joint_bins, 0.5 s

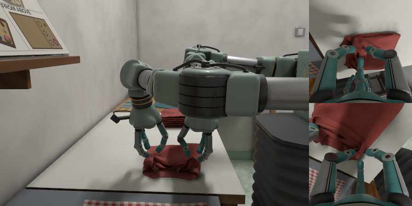R joints 99 10 -97 112 -128 116 60, 414 -22 64, 13 -20 -97, -99 -5 -12, 30, tips 0 -23 147, 20 11 147, -20 11 147. L joints 92 10 -89 69 -110 102 -30, 553 -25 71, -10 -21 -97, 54 -83 12, 30, tips 0 23 146, 20 -11 146, -20 -12 146. Torso joints 237. Base. Camera 441 736 368, 12 -97 -20, -99 -12 -2

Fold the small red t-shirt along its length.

126 133 130 131 128 124 127 54 128 128 128 128 128 128 128 128 128 130 123 123 123 128 133 125 54 128 128 128 128 128 128 128 128 128 128 128 128 128
